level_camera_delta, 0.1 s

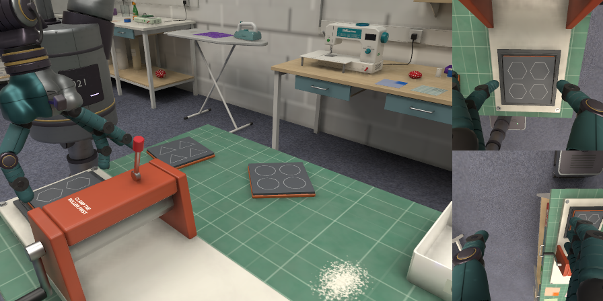R -655 220 517, 0 100 0, 71 0 71, 202, tips 0 -119 232, 37 116 235, 0 116 235, -37 116 235. L -370 402 704, 13 99 -9, -70 3 -71, 151, tips 0 91 232, 37 -164 207, 0 -89 234, -37 -164 206. Camera 486, -1 45 89, 100 3 0

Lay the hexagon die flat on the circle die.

R500500500500500500500t500500500i500500500m500500500r500500500 L500505499498500500501t500500500i500500500m500500500r500500500
